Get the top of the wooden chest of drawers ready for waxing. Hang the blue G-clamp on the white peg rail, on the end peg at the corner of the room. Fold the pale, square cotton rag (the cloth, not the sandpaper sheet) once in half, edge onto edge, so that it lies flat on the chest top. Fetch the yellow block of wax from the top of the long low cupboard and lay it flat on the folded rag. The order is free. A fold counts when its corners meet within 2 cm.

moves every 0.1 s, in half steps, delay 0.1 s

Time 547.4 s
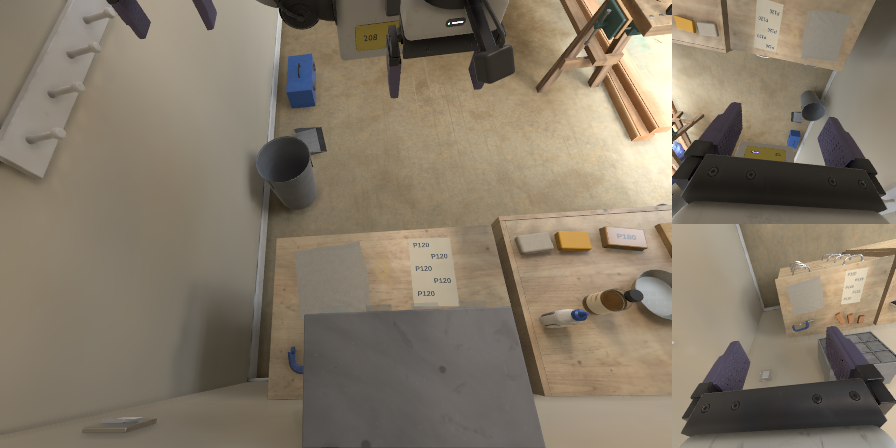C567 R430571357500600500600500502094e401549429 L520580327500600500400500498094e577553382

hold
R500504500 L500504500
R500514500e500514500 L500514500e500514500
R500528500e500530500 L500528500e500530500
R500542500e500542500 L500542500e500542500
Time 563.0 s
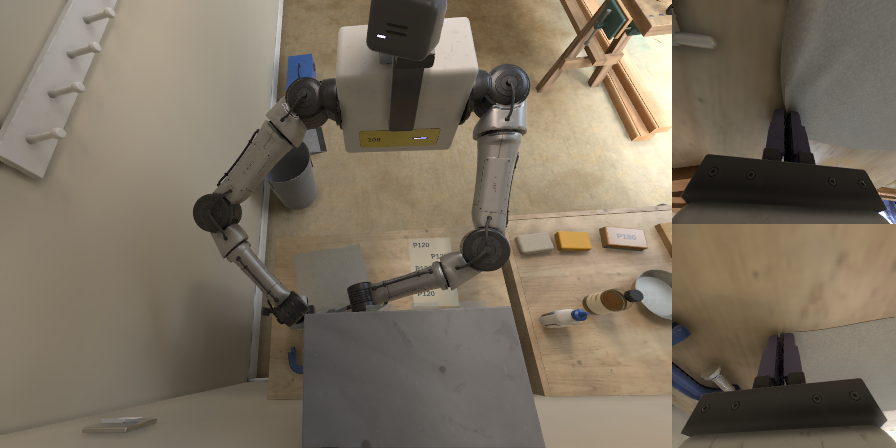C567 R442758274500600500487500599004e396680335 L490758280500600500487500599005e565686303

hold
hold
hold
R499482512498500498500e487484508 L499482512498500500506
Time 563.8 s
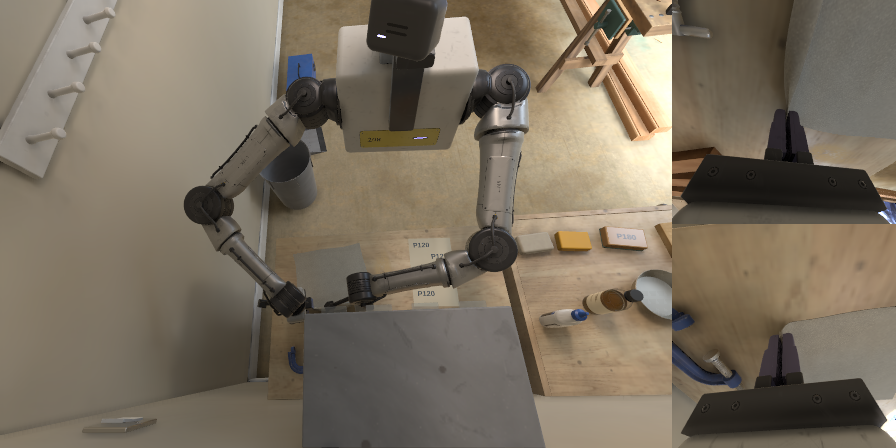C567 R441750280501600496487504599003e392676338 L490750285500600497487503599003e567683302

R493444559484500498500 L493442559484500498500
R490452570482500498500 L492452569481500496500
R489464576481500496500 L491462576481500496500
R491480578481500496500 L489478578479500496500e472484499
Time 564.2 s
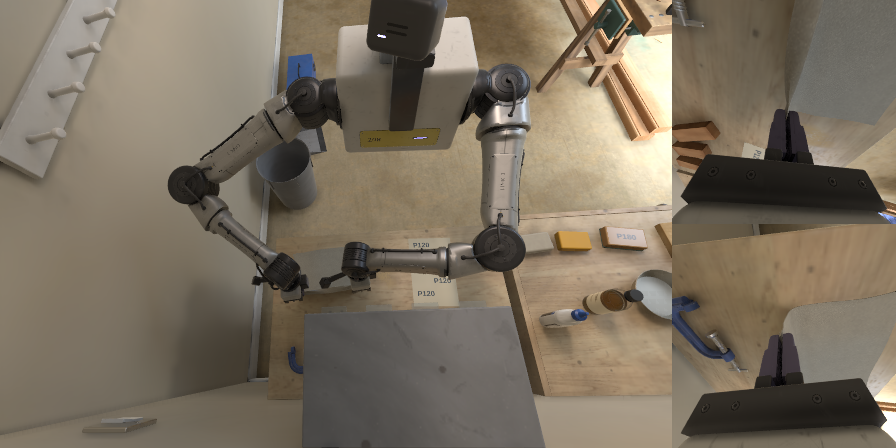C567 R439739292502599484487516598003e382670350 L488739298502599485487515598003e568677300

R491494580479500496500 L489494578479500496500e462492504
R491512576480500498500 L491512576479500496500e459504509
R490524572482500498500 L490524574482500498500
R493534565484500498500 L492534567484500498500
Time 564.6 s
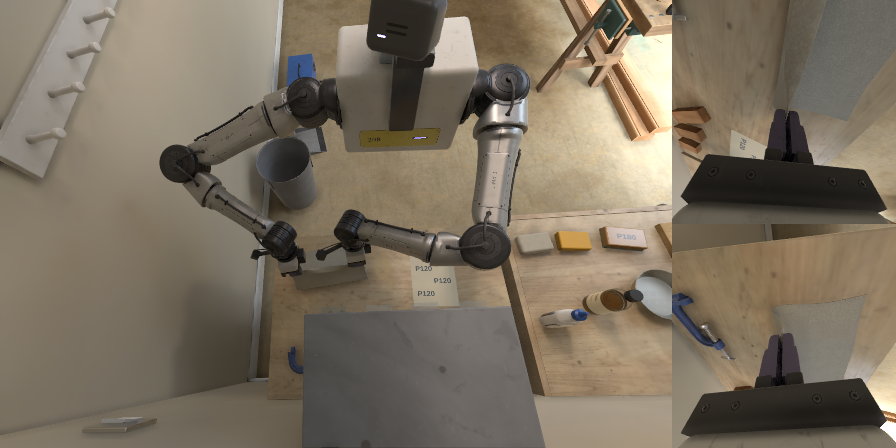C567 R437738308504595470488530595003e374667366 L486738314504595470487530595003e561676301

R493536561484500498500 L493536559484500498500
R494538551486500498500 L494538549486500498500
R495538543488500497500 L495538541488502497500
R496538535490500499500 L496538535490500497500
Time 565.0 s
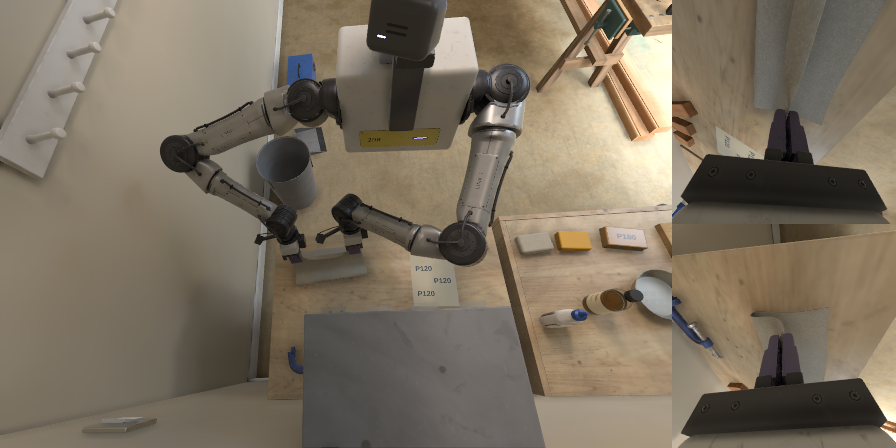C567 R436746320505592460488540591003e372668377 L484746325505592460488540591003e552681305

R496538533492500499500 L496538533492500499500
R495536529492500499500 L495536529494500499500
R497532525494500499515 L497530525494500499515
R498520514 L498518514
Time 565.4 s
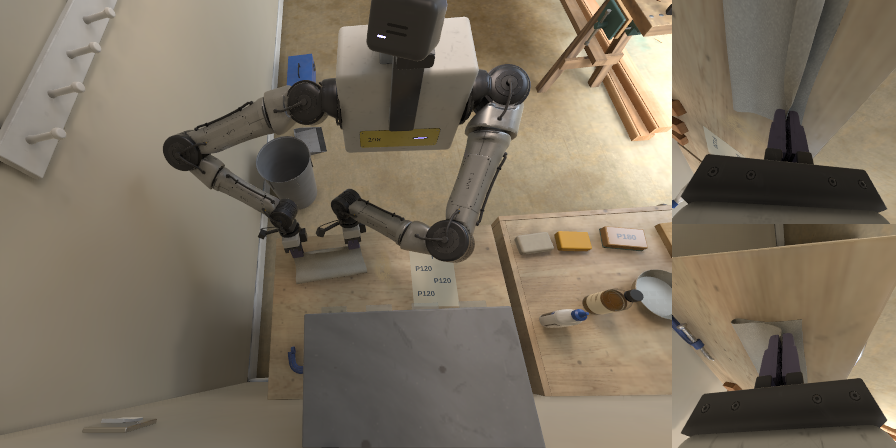C567 R435753326506589454489546588003e371670381 L484753332506589455489546588003e546687309

hold
hold
hold
hold
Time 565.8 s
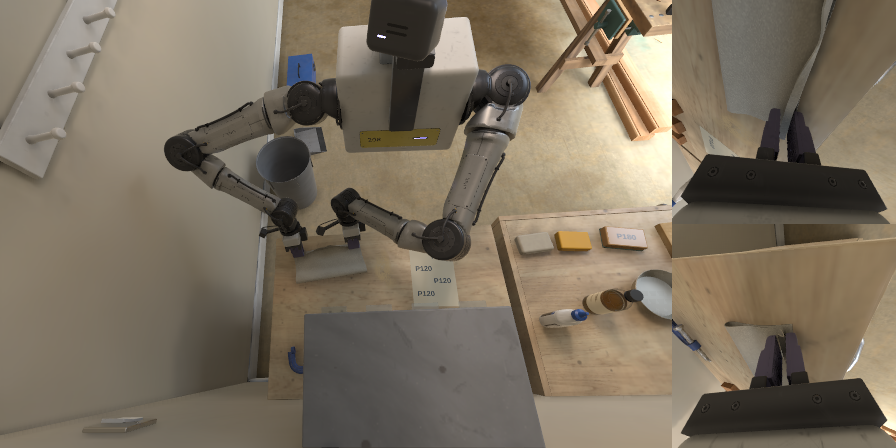C567 R435755327506588454489547588014e371671382 L483755333506588454489547588017e545689310

R500496502 L500498502
R499482506506500501500 L501482506506500501500
R497466510512500503500 L499464510514500502500
R498454502521500504500 L500454504523500503500e522476481
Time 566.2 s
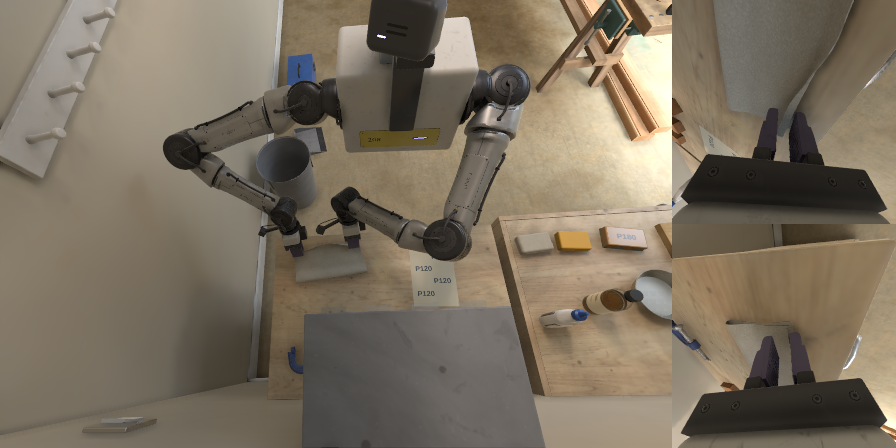C567 R435753328506590456489544589018e371670382 L483753334506590456488544589018e545689310

R501450492527500503500 L501452492527500503500
R504450481529500503500 L502450482529500503500
R504456481529500503500 L502454480527500503500
R502466486523500503500 L502466486523500503500
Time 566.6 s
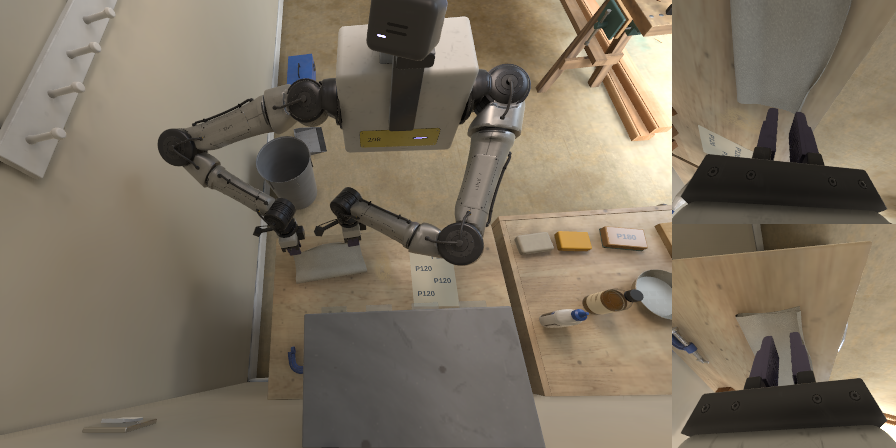C567 R435743326504596473488527595018e371666381 L484742332503596474488526596018e551684306

R503476490516500502500 L501478490514500502500
R502488496 L502488496508500501500
hold
L500500500
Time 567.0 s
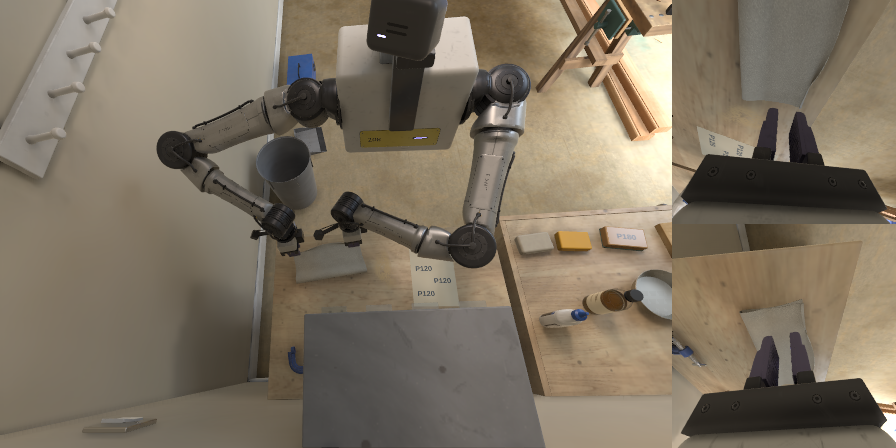C567 R435738325502598483488517598018e371665377 L484738330502599483487517598018e556682304

hold
R502500496500500500505 L504500500500500500506
R505498473502500500500e507502473 L526498497
R508494447504498500514e513504452 L553496492502502500514
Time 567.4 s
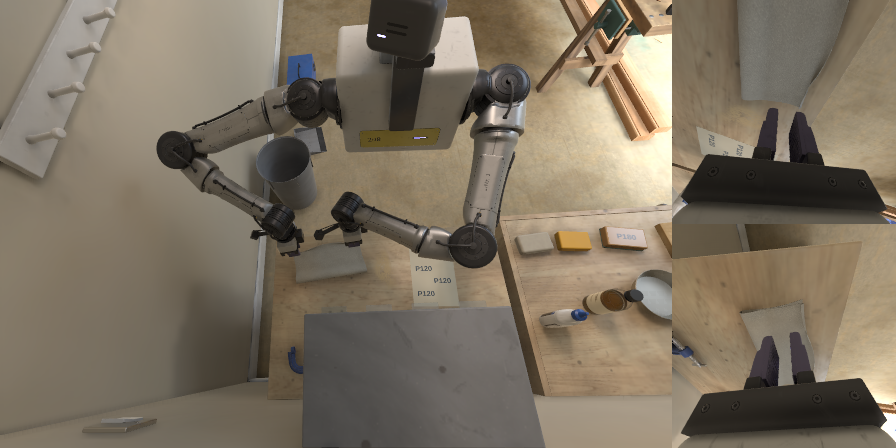C567 R435738323502599483488517598018e372665375 L486738331502599483487517598023e558682303

R514492416504498502500e518508431 L583494484502504500500
R517490399506498501515 L601494482504504500510
R518490391506498501500 L609494483504504500500
R518490391506498501506 L609492483504504500510
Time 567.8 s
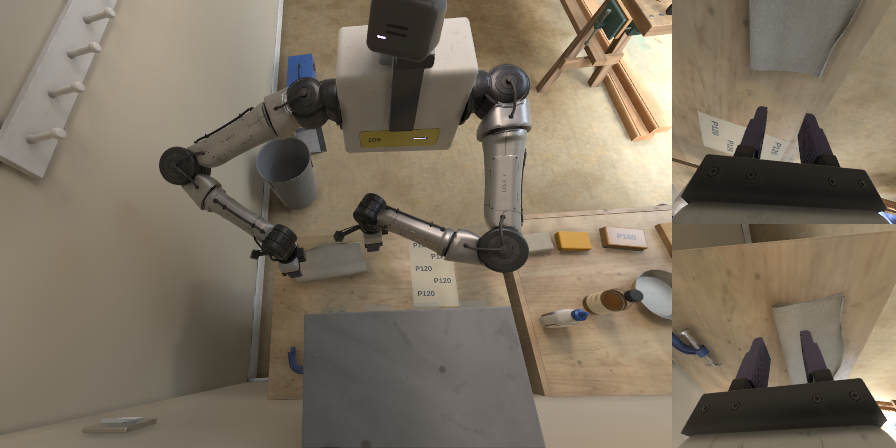C567 R438737307502599487486513598040e375667364 L502737328501599485490515598041e572681300

R518494391506498501500 L609492483504504500500e615472499
R518496393506498501503 L609492483504504500509
R516500397504498502500 L611492483504504500500
R515502404504498502500 L609494485504504500509
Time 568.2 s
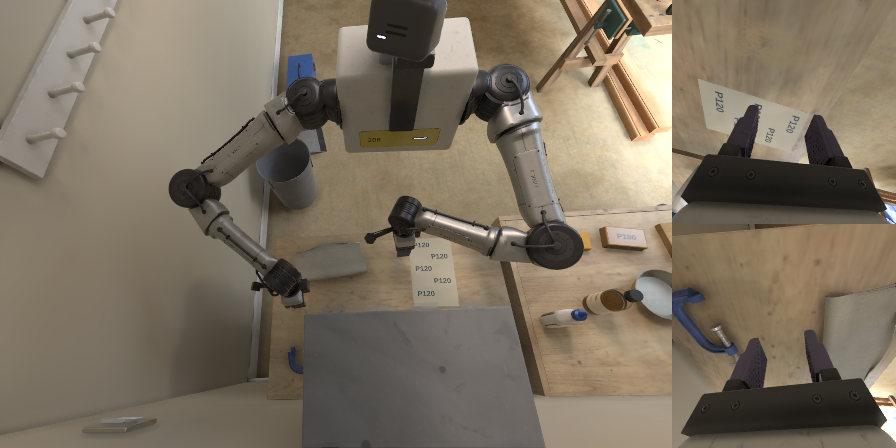C567 R442735284501600491484509598049e384669347 L524735324501599488493512599059e596676300

R513506408504498502500e553504433 L609494485504504500500
R514506410504498500500e557504435 L609494485504504500507
R514510410504498502500e561506439 L611494487504504500500
R514512412504498502500e568512440 L610494491504504500505
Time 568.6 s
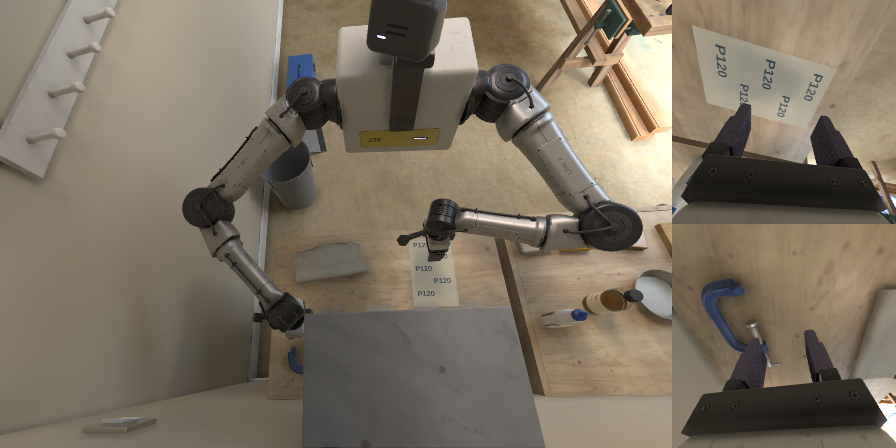C567 R445737265501600495483505598049e395671333 L547734321500600490496510599074e622670308

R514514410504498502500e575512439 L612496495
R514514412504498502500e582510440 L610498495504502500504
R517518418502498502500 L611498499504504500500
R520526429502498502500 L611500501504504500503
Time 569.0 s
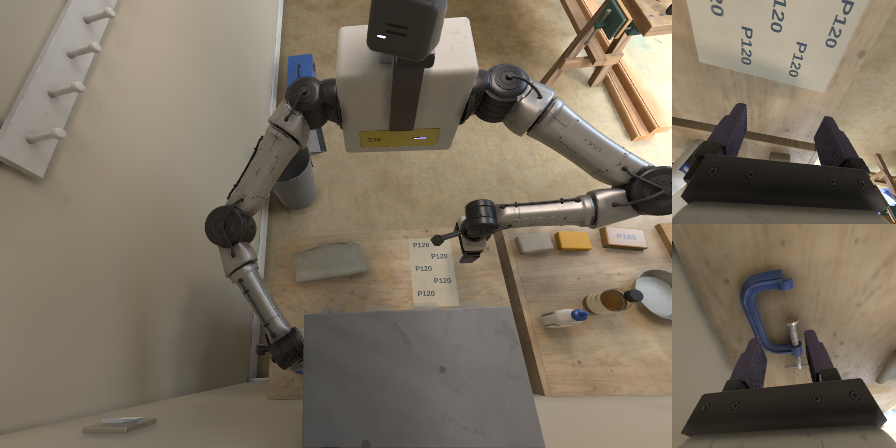C567 R448739247501600499481501598049e411673320 L570733320500600493498507600083e646663324

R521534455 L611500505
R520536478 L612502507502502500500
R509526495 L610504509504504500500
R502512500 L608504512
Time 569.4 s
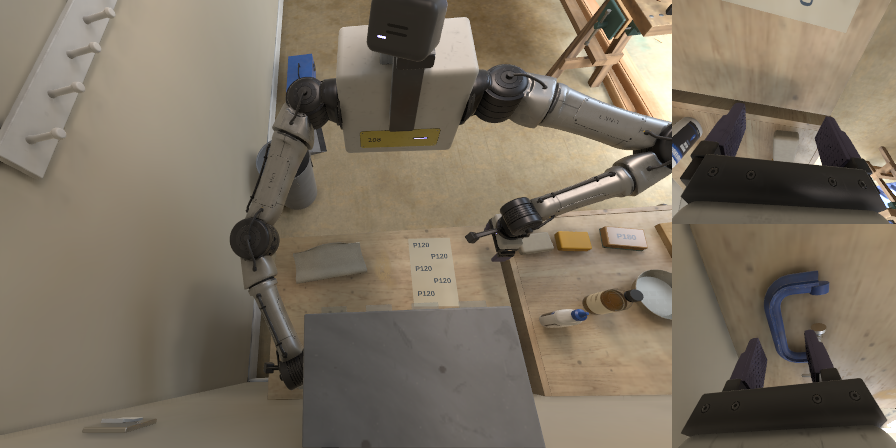C567 R452746238500600500481500598049e426677313 L593733321499600495501505600086e663659348

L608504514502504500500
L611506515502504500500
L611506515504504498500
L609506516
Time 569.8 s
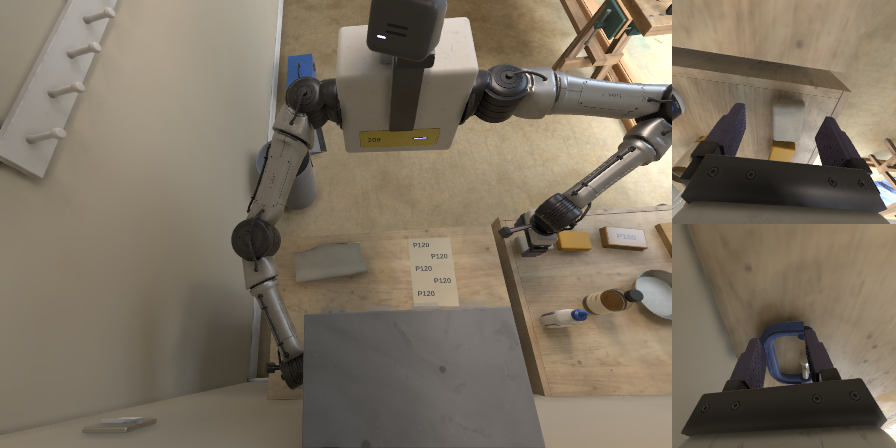C567 R452746238500600500481500598049e426678313 L619734325500600497504503600086e673656379

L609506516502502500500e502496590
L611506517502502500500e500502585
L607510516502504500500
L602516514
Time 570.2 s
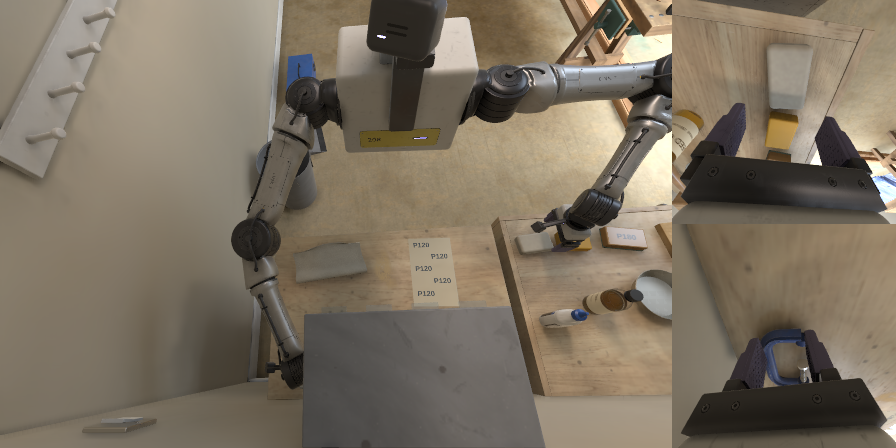C567 R452746239500600500481500598049e426678313 L641736328499600499506501600086e673655396

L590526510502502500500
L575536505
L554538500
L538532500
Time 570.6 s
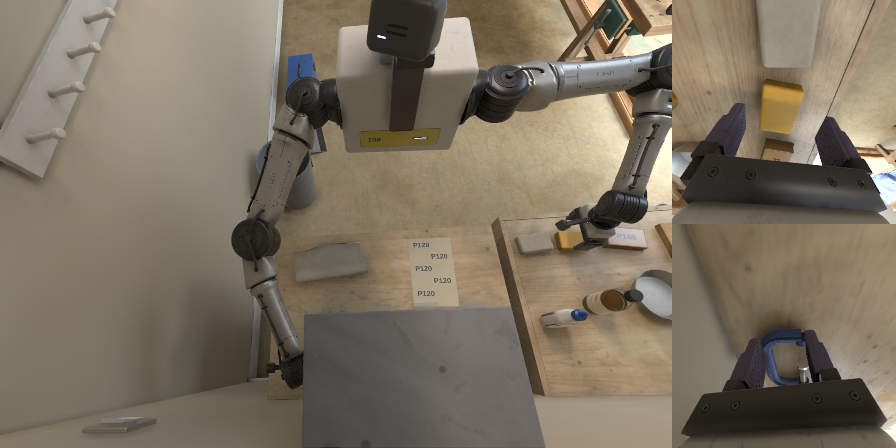C567 R452746238500600500481500598049e426678313 L656741330499600500506500600086e673655399

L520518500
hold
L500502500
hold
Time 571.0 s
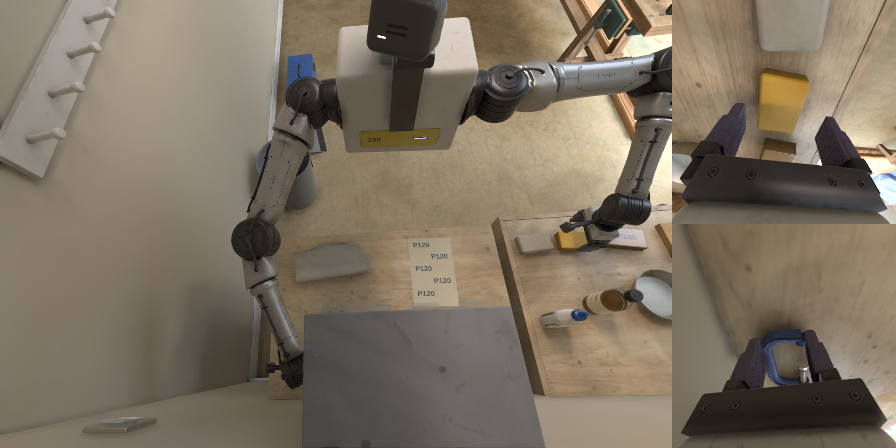C567 R452746238500600500481500598049e426678313 L660745330499600500506500600086e673655397

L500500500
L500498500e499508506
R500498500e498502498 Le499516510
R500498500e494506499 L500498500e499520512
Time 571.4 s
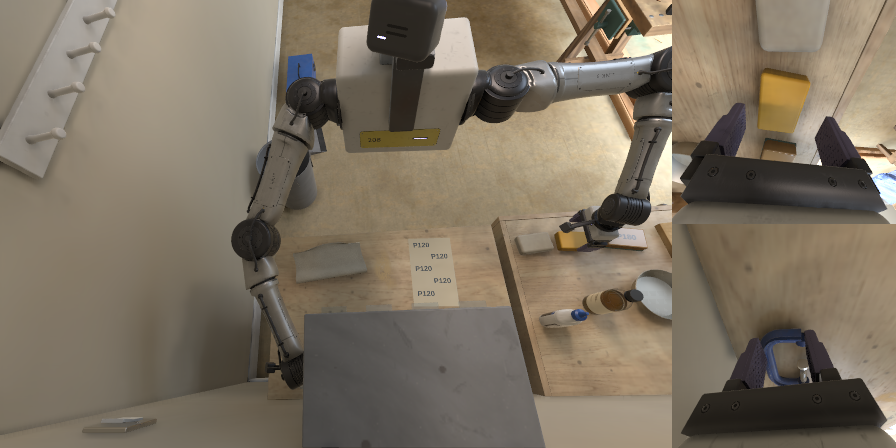C567 R452746238500600500481500598049e426678313 L660745330500600500506500600086e673655398

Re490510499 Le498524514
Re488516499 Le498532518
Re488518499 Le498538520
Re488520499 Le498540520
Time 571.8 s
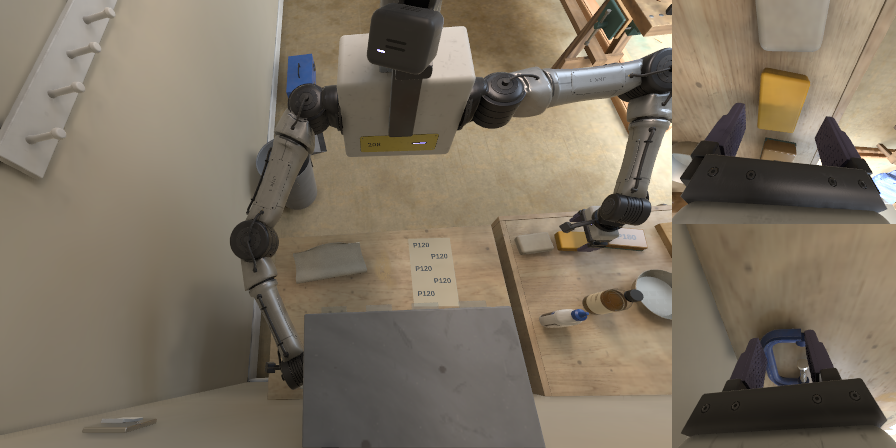C567 R452746238500600500481500598049e424680313 L660745330500600500506500600086e673660401

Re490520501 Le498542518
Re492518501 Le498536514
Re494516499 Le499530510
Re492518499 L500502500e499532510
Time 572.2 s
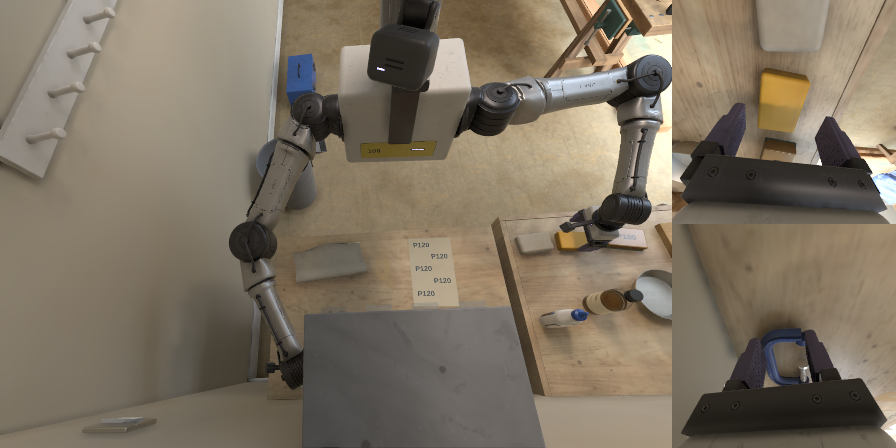C567 R452746238500600500481500598049e422684313 L660744330500600500506500600086e672668405

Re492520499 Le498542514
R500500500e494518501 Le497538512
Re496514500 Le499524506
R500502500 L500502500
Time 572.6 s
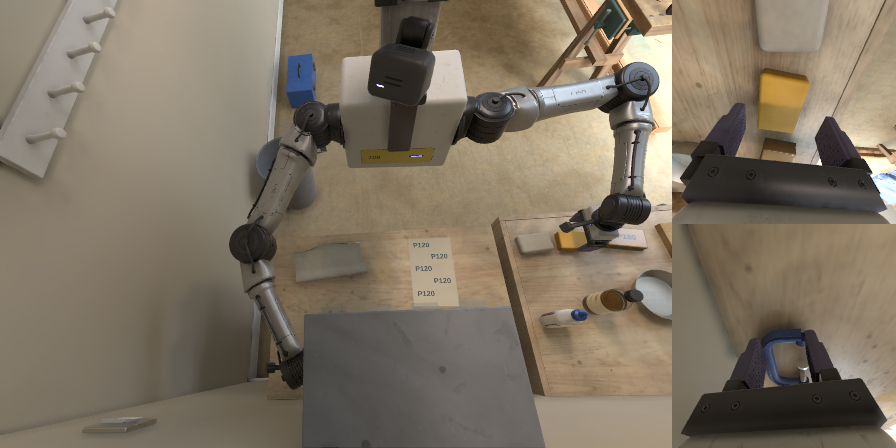C567 R452746238500600500481500598049e420688313 L660745330500600500506500600086e671676408

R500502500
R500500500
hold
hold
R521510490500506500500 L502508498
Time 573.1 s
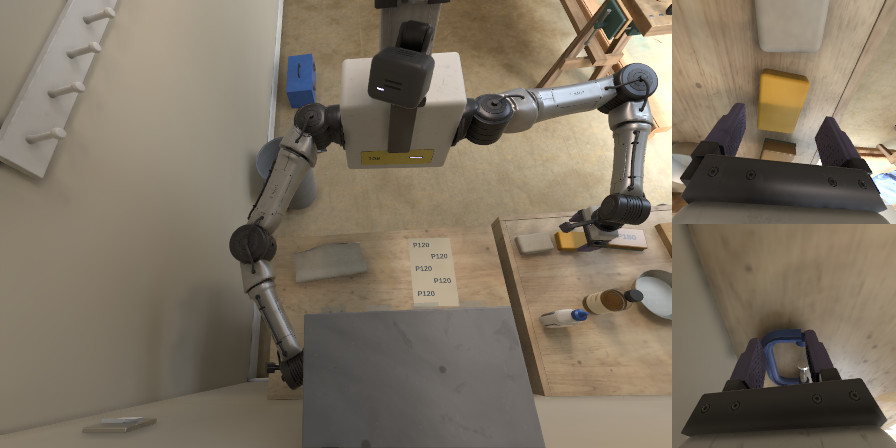C567 R452746238500600500481500598049e420688313 L660745330500600500506500600086e671676408

R540520481500510500500 L502518496
R558522477500512500500 L503524494
R560518479500510500500 L503526494500502498500
R563512485 L500524498
